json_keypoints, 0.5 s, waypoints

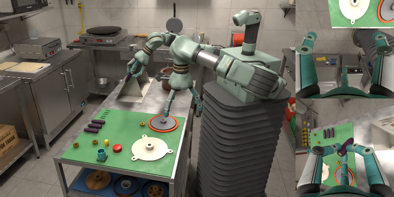R 584 -297 258, 63 -5 -77, -74 -35 -58, 18, tips 0 -19 146, 10 6 143, -17 10 146. L 491 237 302, 0 0 -100, 0 -100 0, 142, tips 0 82 147, 71 -41 147, -71 -41 147. Base. Camera 823 1020 779, -22 -86 -46, -96 26 -3
{"right": {"points": [508.6, -291.3, 351.3, 598.4, -290.4, 269.4, 570.5, -303.6, 247.5], "thumb": [0.0, -18.9, 145.6], "index": [10.2, 6.1, 142.9], "middle": [-17.4, 9.7, 146.2]}, "left": {"points": [490.9, 236.7, 422.3, 490.8, 155.5, 302.5, 490.9, 317.6, 302.2], "thumb": [0.0, 82.0, 146.6], "index": [71.1, -41.1, 146.5], "middle": [-71.1, -41.1, 146.5]}, "base": [0.0, 0.0, 0.000]}

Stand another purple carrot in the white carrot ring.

{"right": {"points": [330.0, -416.6, 357.6, 406.8, -415.2, 264.7, 387.9, -409.9, 252.1], "thumb": [-1.0, -3.9, 138.6], "index": [2.2, 2.1, 139.0], "middle": [0.8, -6.8, 133.4]}, "left": {"points": [490.6, 236.1, 422.6, 490.6, 154.9, 302.7, 490.7, 317.0, 302.5]}}
